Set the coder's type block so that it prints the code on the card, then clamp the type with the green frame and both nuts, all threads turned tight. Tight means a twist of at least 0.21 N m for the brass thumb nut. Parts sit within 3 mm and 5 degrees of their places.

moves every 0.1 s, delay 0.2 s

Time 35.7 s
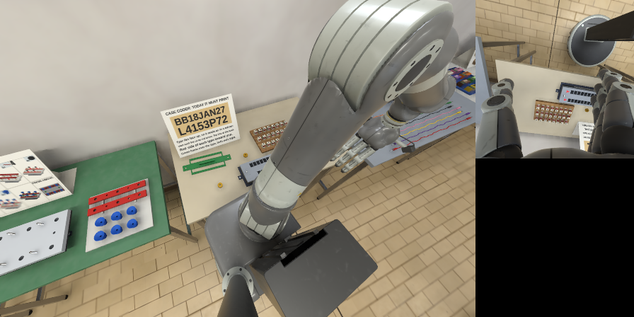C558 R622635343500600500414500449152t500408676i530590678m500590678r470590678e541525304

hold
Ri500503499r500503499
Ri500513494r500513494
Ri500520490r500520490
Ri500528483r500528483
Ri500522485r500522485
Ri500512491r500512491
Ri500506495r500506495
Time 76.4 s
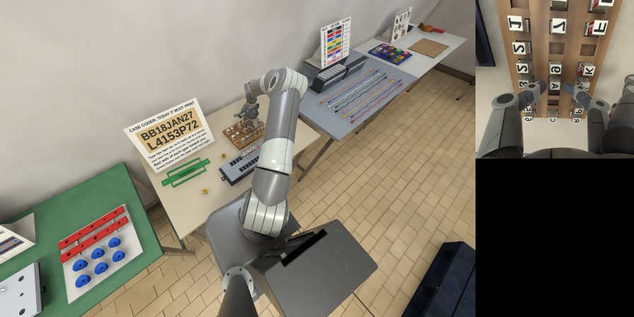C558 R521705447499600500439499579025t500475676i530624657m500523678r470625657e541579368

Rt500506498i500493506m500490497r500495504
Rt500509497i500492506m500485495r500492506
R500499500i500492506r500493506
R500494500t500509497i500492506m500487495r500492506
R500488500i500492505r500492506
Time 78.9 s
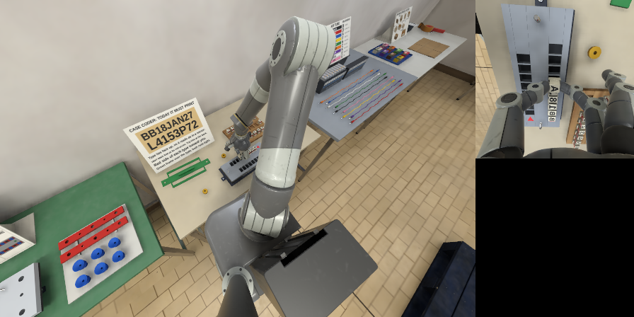C558 R506696381499600501439499579015t500480675i530595676m500518677r470601674e533541339

hold
hold
hold
R500502500500499500500
R500504500500498500500
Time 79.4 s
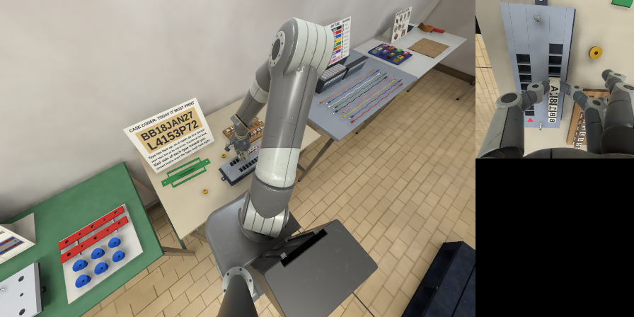C558 R506697381499600501439499579015t500480675i530595676m500518677r470601674e533541340

R500504500
R500504500
R500505500
R500505500
R500504500
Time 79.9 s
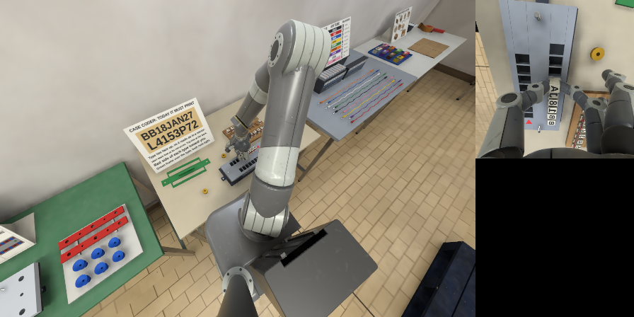C558 R506699381499600501437499578015t500480675i530595676m500518677r470601674e533542342

R500503500
R500502500
hold
hold
hold
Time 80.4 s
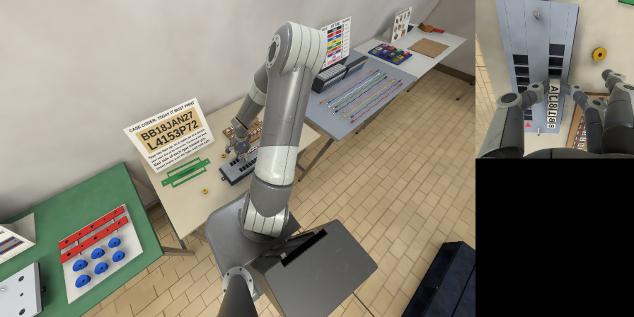C558 R506701381499600501437499578015t500480675i530595676m500518677r470601674e532544343

R500501500t500504499m500493498
Rt500499500m500499500
Rt500498500m500501500
R500499500t500497500m500503500
R500496500t500497500m500504500
R500493501t500492500i500508496m500508500r500507496
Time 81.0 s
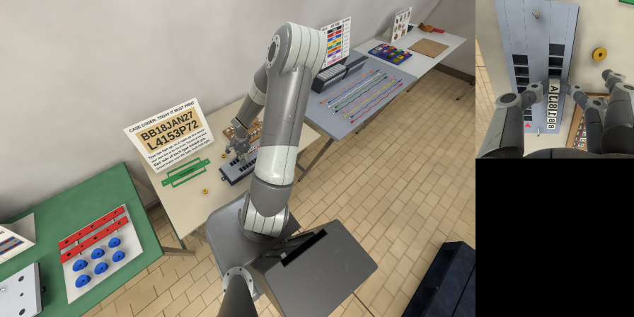C558 R506701381499600501437499578018t500477676i530595676m500519678r470601674e532544344

R501486504t500491500i500519490m500509500r500513491
R502481512i500520488r500517488
R504485527i500518488m500504500r500515488
R507493541i500512491m500502500r500511491
R507498549i500508493r500507494
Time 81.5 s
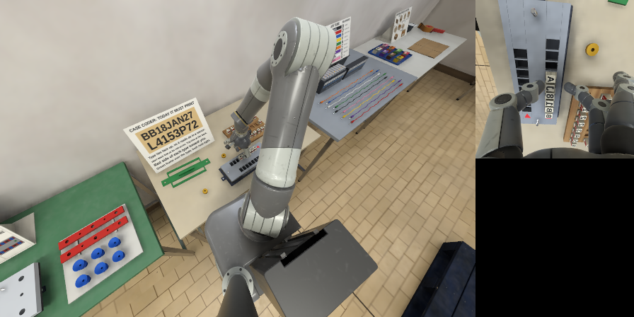C558 R506694386499600501437499578037t500469676i530613666m500529678r470615665e534541340

R508500550i500504496r500504497
R508500548i500502498e509522521
R508500548i500503497e508522520
R508500549501501500500i500503497e504523520
R507500549i500505496e501525520
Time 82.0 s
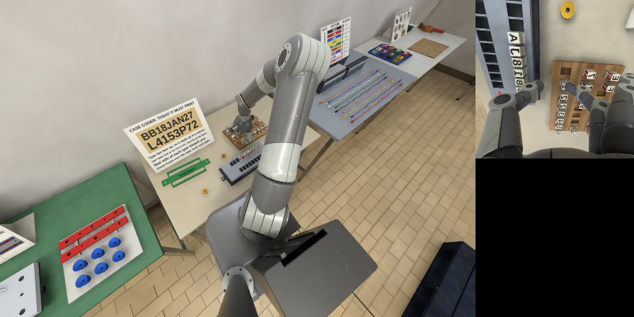C558 R510693412499600500437500578039t500468676i530620661m500530678r470624657e540551350

R507500548i500503497e500526520
R508500548e498528520
R508500548i500505496e496530520
R507501548i500503497e495534521
R507504548
